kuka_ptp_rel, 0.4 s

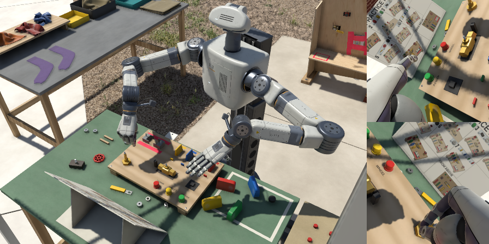R joints 77 31 -72 95 68 -68 23, 599 -43 983, -4 1 -100, 77 63 -2, 0, tips 15 42 124, 17 51 125, 7 45 63, -10 43 56, -22 42 51. L joints 38 83 -31 132 74 -65 28, 443 298 1007, 1 0 -100, -94 35 0, 96, tips 17 31 114, 27 -143 97, 4 -154 102, -18 -145 97, -38 -123 85. Torso joints 681. Base. Camera 1073 936 2013, -46 -60 -65, -78 63 -3

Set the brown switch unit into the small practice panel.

R: PTP_REL {A1 0.02, A2 -0.02, A3 -0.01, A4 0.05, A5 -0.03, A6 -0.03, A7 0.06}
L: PTP_REL {A1 -0.05, A2 0.14, A3 0.00, A4 0.03, A5 0.06, A6 0.14, A7 -0.01}
SET_base({forward 28.1, left -96.6, turn_left 11.06})
